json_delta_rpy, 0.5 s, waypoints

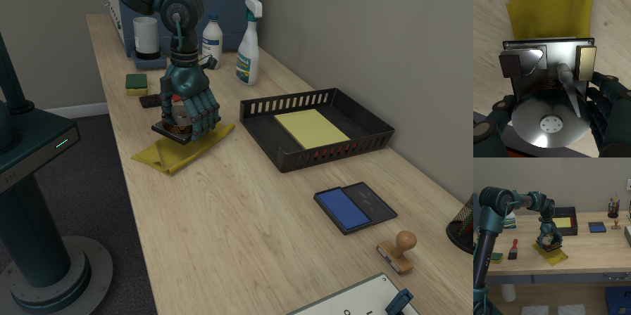R 583 139 72, 1 0 -100, 98 -22 1, 96, tips 0 -59 145, 35 55 147, 12 55 147, -12 55 147, -35 56 147. Camera 897 -433 483, -23 75 -62, 93 36 9

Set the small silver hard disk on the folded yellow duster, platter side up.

{"arm": {"position": {"x": 0.0, "y": -0.1, "z": -40.0}, "rotation": {"roll": 0.1, "pitch": 0.0, "yaw": 0.1}, "grip": 0.65, "thumb": {"thumb_x": 0.0, "thumb_y": 26.4, "thumb_z": -0.1}, "index": {"index_x": 0.0, "index_y": -11.5, "index_z": 0.7}, "middle": {"middle_x": 0.0, "middle_y": -11.6, "middle_z": 0.7}, "ring": {"ring_x": 0.0, "ring_y": -12.7, "ring_z": 0.7}, "little": {"little_x": 0.0, "little_y": -10.6, "little_z": 0.8}}}
